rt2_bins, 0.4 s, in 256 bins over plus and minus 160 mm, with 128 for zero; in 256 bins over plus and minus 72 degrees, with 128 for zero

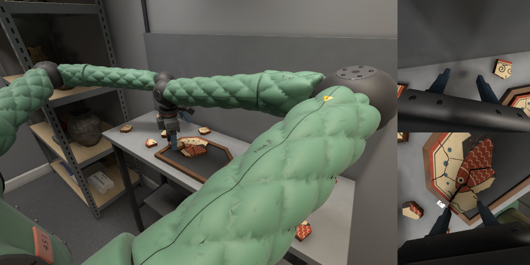R 607 109 869, 0 0 -100, -49 -87 0, 61. L 809 219 870, 38 -14 -91, -35 -94 0, 61. Base. Camera 187 -370 1286, 67 54 -51, 62 -79 -2

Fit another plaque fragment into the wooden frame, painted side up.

0 128 128 122 128 128 128 137 128 128 128 128 128 128 112 128 128 128
